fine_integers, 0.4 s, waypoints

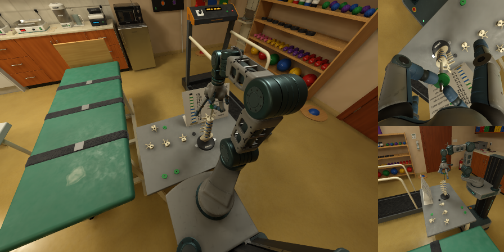R 441 -179 370, 0 0 -100, 100 8 0, 20, tips 0 -20 127, 102 0 154, 0 19 126, -102 0 154. Base. Head -22 52. Camera 10 135 859, 58 -23 -78, -37 -93 0
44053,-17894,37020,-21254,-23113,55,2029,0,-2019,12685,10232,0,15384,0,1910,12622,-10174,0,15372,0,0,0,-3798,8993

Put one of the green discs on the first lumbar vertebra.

44053,-17894,35220,-21251,-23113,55,1629,0,-1873,12579,10296,0,15338,0,1710,12474,-10169,0,15384,23,2,0,-3793,8993
